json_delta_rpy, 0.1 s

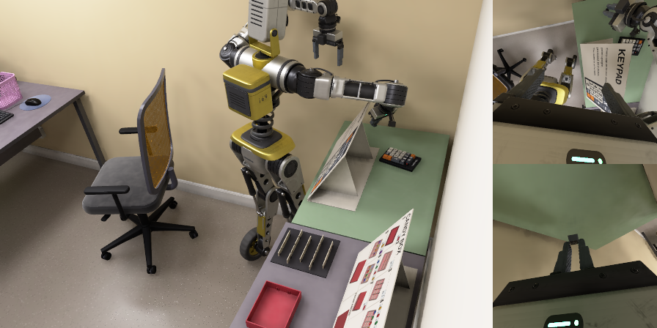R 460 -236 58, 16 50 -85, -95 31 0, 15. L 260 -131 422, 0 0 -100, 0 -100 0, 110. Base. Camera -1010 -1199 1197, 47 64 -61, 74 -66 -12

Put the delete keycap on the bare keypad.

{"right": {"position": {"x": -5.5, "y": -18.5, "z": 2.5}, "rotation": {"roll": -0.6, "pitch": 0.2, "yaw": -6.8}, "grip": 0.11}}
